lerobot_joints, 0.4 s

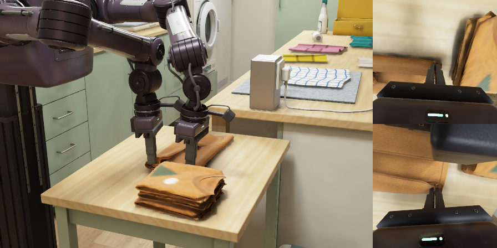R joints 95 23 -110 111 -74 -6 164, 404 -68 31, 7 -3 -100, 20 -98 5, 3. L joints 93 -8 -113 58 -71 19 -22, 513 -72 31, -7 -3 -100, 0 -100 3, 2. Torso joints 707. Base. Camera 914 -1089 494, -36 88 -31, 93 37 -1
{"right_j1.pos": 95.0, "right_j2.pos": 23.5, "right_j3.pos": -109.6, "right_j4.pos": 110.8, "right_j5.pos": -73.7, "right_j6.pos": -6.1, "right_j7.pos": 164.5, "right_grip.pos": 3, "left_j1.pos": 93.1, "left_j2.pos": -8.3, "left_j3.pos": -112.7, "left_j4.pos": 57.7, "left_j5.pos": -71.4, "left_j6.pos": 19.3, "left_j7.pos": -22.1, "left_grip.pos": 2, "t1.pos": 706.7, "forward.pos": 0.0, "left.pos": 0.0, "turn_left.pos": 0.0}

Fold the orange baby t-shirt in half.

{"right_j1.pos": 100.6, "right_j2.pos": 21.6, "right_j3.pos": -111.2, "right_j4.pos": 112.0, "right_j5.pos": -74.8, "right_j6.pos": -1.2, "right_j7.pos": 166.0, "right_grip.pos": 0, "left_j1.pos": 95.1, "left_j2.pos": -6.0, "left_j3.pos": -110.2, "left_j4.pos": 60.8, "left_j5.pos": -71.5, "left_j6.pos": 19.4, "left_j7.pos": -21.5, "left_grip.pos": 0, "t1.pos": 703.4, "forward.pos": 0.0, "left.pos": 0.0, "turn_left.pos": 0.0}
